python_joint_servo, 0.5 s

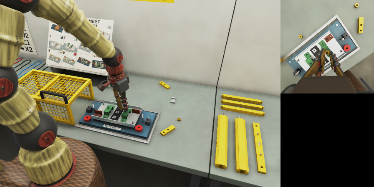R joints 23 -13 36 118 -4 32 18, 397 -167 924, 10 -8 -99, -62 -79 0, 16. Torso joints 157. Camera -364 -461 1603, 77 22 -60, 25 -97 -2
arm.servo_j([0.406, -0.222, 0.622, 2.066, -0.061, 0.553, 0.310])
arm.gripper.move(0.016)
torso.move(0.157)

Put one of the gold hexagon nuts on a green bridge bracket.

arm.servo_j([0.407, -0.202, 0.649, 2.066, -0.066, 0.503, 0.315])
arm.gripper.move(0.009)
